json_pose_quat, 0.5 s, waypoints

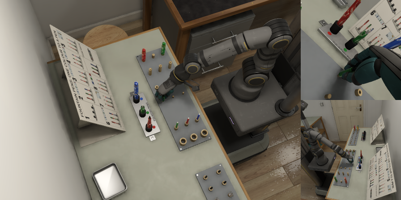R 455 -50 896, 2 0 -100, 100 1 2, 3, tips 13 31 104, 17 49 105, 3 46 105. Base. Camera 776 476 2148, -19 -39 -90, -92 38 3
{"arm": {"position": [0.455, -0.050, 0.896], "rotation": [0.006, 0.705, 0.709, 0.005], "gripper": 0.003, "thumb": [0.013, 0.031, 0.104], "index": [0.017, 0.049, 0.105], "middle": [0.003, 0.046, 0.105]}, "base": [0.000, 0.000, 0.000]}

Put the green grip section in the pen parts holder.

{"arm": {"position": [0.455, -0.049, 0.895], "rotation": [0.006, 0.705, 0.710, 0.005], "gripper": 0.000, "thumb": [0.014, 0.041, 0.101], "index": [0.017, 0.040, 0.102], "middle": [0.003, 0.044, 0.104]}}
